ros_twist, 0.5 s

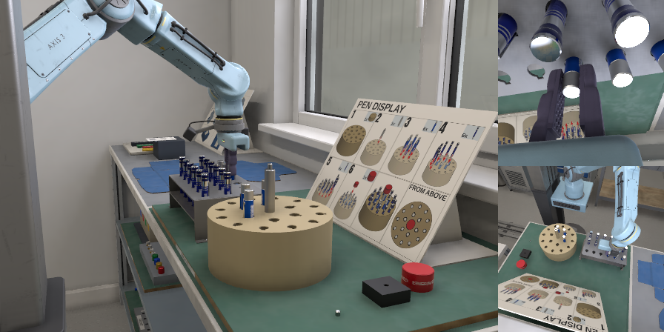R 403 -508 122, 0 0 -100, 100 0 0, 15. Camera -627 -163 350, 92 -35 -20, -36 -93 0

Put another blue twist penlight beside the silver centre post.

twist: {linear: {x: 0.001, y: -0.001, z: 0.164}, angular: {x: 0.00, y: 0.00, z: 0.00}}
gripper: {position: 0.010}
